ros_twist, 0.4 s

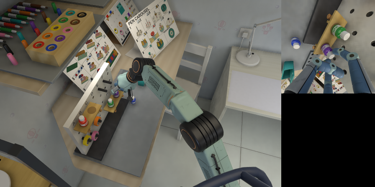R 626 -203 149, 56 14 -82, 80 18 57, 33, tips 0 29 102, 19 11 148, -20 11 148. Camera 155 264 938, 36 -51 -78, -84 -53 -4

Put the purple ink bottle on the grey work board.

twist: {linear: {x: 0.000, y: 0.000, z: 0.000}, angular: {x: 0.00, y: 0.00, z: 0.00}}
gripper: {position: 0.010}
thumb: {thumb_x: 0.000, thumb_y: 0.000, thumb_z: 0.000}
index: {index_x: -0.031, index_y: -0.020, index_z: -0.008}
middle: {middle_x: 0.029, middle_y: -0.015, middle_z: -0.006}
